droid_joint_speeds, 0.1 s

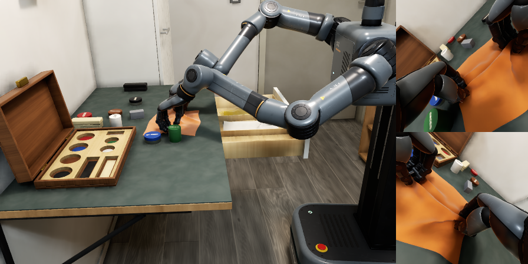R joints 106 33 -118 80 74 -38 80, 723 -13 817, 2 0 -100, 100 9 2, 0, tips 22 37 124, 24 55 124, 6 53 123, -14 59 121. L joints 50 33 -35 82 35 -71 30, 729 151 817, 3 0 -100, -99 16 -3, 0, tips 22 -40 123, 24 -56 124, 6 -53 123, -14 -60 121. Torso joints 504. Base. Camera 506 1247 1296, 11 -90 -41, -99 -10 -4

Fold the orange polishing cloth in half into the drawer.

[0.08, 0.08, 0.05, 0.08, 0.07, -0.07, -0.07, 1.00, 0.000, 0.000, 0.000, 0.000, 0.000, 0.000, 0.000, 0.000, 0.000, 0.000, 0.000, 0.000, 0.03, 0.03, 0.04, 0.09, 0.02, -0.11, 0.02, 1.00, 0.000, 0.000, 0.000, 0.000, 0.000, 0.000, 0.000, 0.000, 0.000, 0.000, 0.000, 0.000, 0.001, 0.000, 0.000, 0.00]
